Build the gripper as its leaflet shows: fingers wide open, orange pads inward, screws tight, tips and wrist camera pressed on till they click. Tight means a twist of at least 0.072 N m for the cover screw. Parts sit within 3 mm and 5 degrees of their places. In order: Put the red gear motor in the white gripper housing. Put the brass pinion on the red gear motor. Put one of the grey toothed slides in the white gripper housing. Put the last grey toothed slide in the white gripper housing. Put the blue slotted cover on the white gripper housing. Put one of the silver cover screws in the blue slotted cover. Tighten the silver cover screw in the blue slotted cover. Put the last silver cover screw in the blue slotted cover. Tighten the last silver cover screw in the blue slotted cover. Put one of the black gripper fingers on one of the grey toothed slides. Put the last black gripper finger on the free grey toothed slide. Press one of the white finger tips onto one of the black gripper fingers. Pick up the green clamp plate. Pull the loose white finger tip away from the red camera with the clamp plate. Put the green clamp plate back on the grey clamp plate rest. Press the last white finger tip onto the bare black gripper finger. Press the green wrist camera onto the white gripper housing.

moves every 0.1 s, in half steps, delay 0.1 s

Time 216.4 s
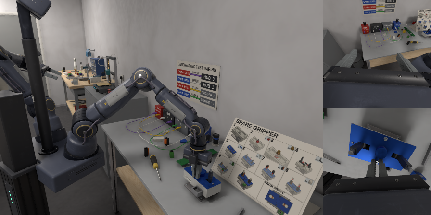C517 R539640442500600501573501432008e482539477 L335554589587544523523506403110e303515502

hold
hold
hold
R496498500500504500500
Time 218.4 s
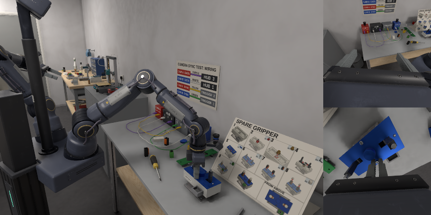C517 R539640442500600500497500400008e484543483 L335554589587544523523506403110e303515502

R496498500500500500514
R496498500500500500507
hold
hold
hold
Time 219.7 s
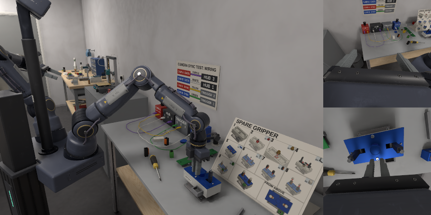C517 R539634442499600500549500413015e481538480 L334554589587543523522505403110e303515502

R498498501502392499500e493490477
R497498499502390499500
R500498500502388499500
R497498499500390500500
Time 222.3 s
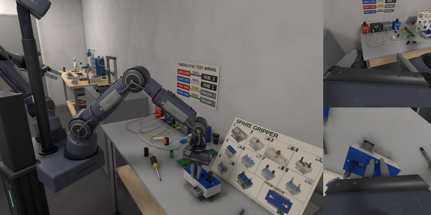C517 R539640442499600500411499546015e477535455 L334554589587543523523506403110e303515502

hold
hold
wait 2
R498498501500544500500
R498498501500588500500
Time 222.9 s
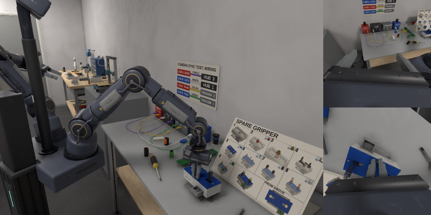C517 R539640442500600500411500546008e477535455 L334554589587544523523506403110e303515502

R499498503500606500500
R498498501500608500500
R498498501500610500500
R498498501500610500500
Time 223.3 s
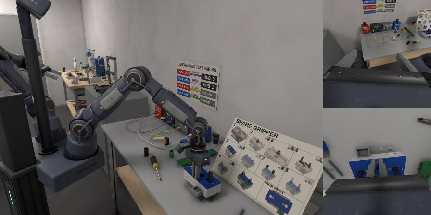C517 R539640442500600500461500592008e478535459 L334554589587544523523506403110e303515502

R498498501500608500500
R498500501500610500500
R498500501498608501500
R497500499498608501500
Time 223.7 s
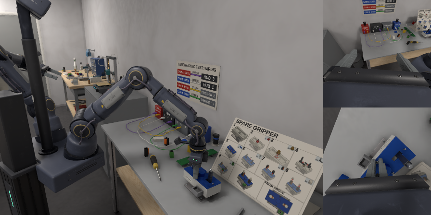C517 R539640442500600501538500592008e479535464 L334554589587544523523506403110e303515502

R499498498500608500500
R497498499500608500500
R497498499500608500500
R497498499500610500500
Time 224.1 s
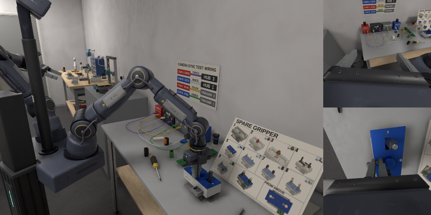C517 R539640442500600500592500539008e480536469 L334554589587544523523506403110e303515502

R497500499500608500500
R496500500499600503500e510514533
R496498500499564503500
hold
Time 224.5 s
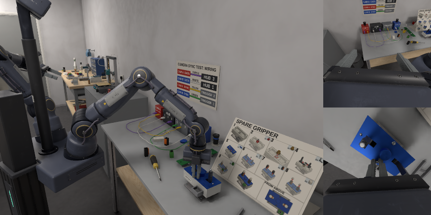C517 R539640442500600500593500463008e482539475 L334554589587544523523506403110e303515502

R498500501500504500500
hold
hold
R498500501500506500500
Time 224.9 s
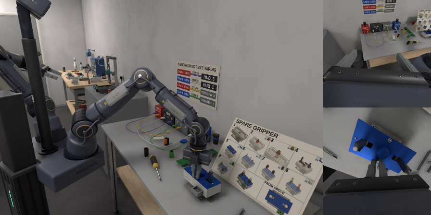C517 R539640442499600500588501453008e482539476 L334554589587543523523505403110e303514502

R498500501500512500500
R498500501500518500500
R498500501500522500500
R498500501500526500500
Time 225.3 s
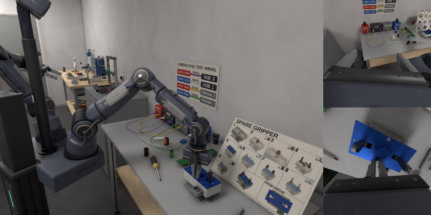C517 R539640442499600500585501447008e482540477 L334554589587543523523505403110e303514502

R497500499500526500500
R497500499500522500500
R496498500500514500500
R498498501500510500500
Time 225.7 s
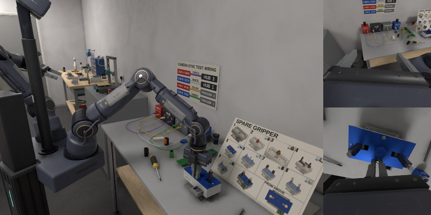C517 R539640442499600500574501433008e483540478 L334554589587544523523505403110e303514502

R498500501500510500500
R498498501500510500500
R498500501500512500500
R498498501500518500500
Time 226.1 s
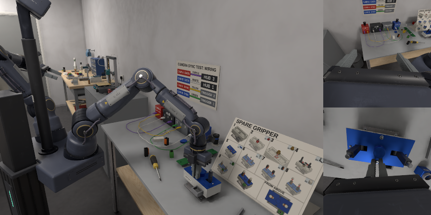C517 R539640442499600500569500428008e483540479 L334554589587543523523506403110e303514502

R497498499500524500500
R497498499500528500500
R497498499500528500500
R498498501500500500500
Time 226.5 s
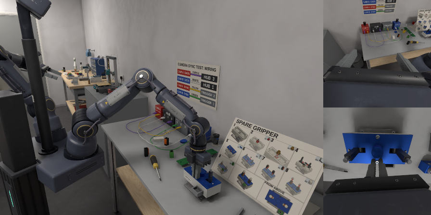C517 R539640442499600500557501418008e483541480 L334554589587544523523506403110e303514502

hold
hold
hold
hold
R498498501500500500514
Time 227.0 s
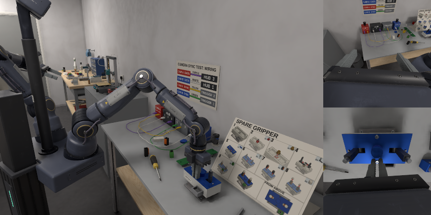C517 R539640442499600500557501418008e483541480 L334554589587544523522506403110e303514502

R498498501500500500507
hold
hold
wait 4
R497478499
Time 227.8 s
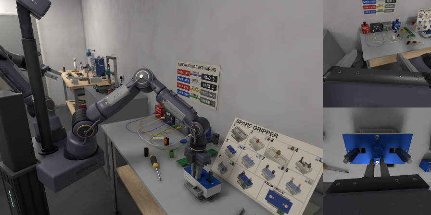C517 R539640442499600500557501418015e483541480 L334554589587544523523505403110e303514502

R498454501501500497540
R496426508502498495540
R494412517504494494540
R489406534507492491540
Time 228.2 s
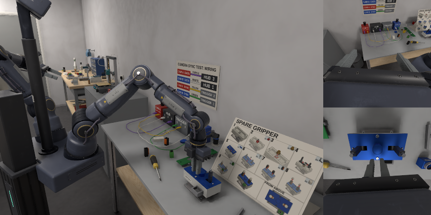C517 R539631443501600501557500418015e479536479 L335554589587544523523506403110e303514502

R484414553510490488540
R476430577511490485535
R470454592510490488500
R468472604510490488500
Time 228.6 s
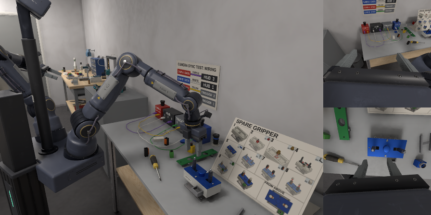C517 R535614454509599508562500422057e465522478 L334554589587544523523506403110e303514502

R468482608512490487500
R467488606513490489500
R468490608513490489500
R468494610513490489500
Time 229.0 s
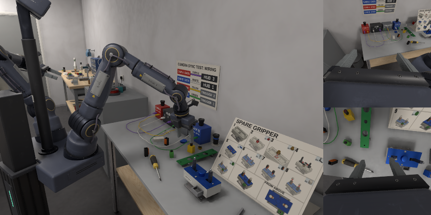C517 R529609476517597517568501427067e452513476 L334554589587544523523506403110e303514502

R468496608513490489500
R468498608512490487500
R468500608514488486500
R468504608515488488500
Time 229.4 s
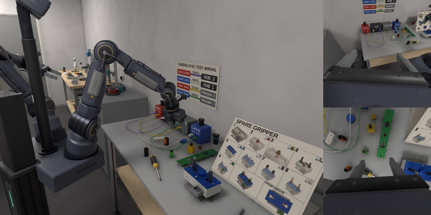C517 R522608499524593527573500432067e444510473 L334554589587544523523505403110e303514502

R468508608517488487500
R467516606517488487500
R468526604517488487500
R471542599515488490500
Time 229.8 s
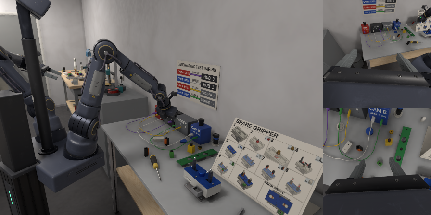C517 R515610522530587539579501439067e443509475 L334554589587543523523505403110e303514502

R475554586514490491500
R484548555511494494500
R490536529
R494526517504498499500
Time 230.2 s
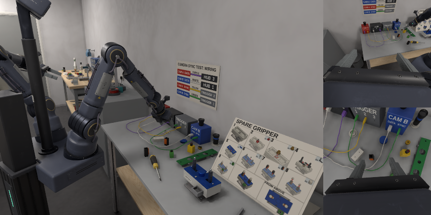C517 R510620540532581549583501444067e451513479 L334554589587543523523505403110e303514502

R493526515503498497500
R495528515503498497500
R495528515504498499500
R493530515504496499500
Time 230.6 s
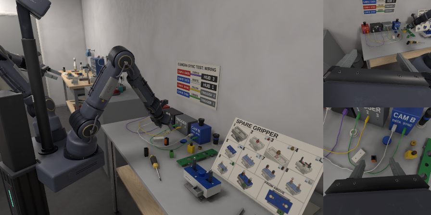C517 R509627544533579551584500445067e460518476 L334554589587543523522505403110e303514502

R492536520
R494540524504498499500
R494538524506498498500e566570465
R495532515506498498500e551560470
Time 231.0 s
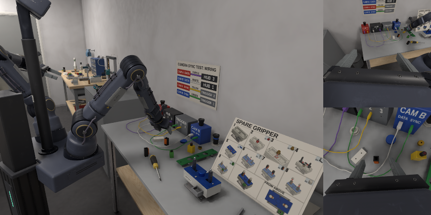C517 R508635548533578553585501447067e474529468 L334554589587543523522505403110e303514502

R496524508e532540484
hold
hold
hold
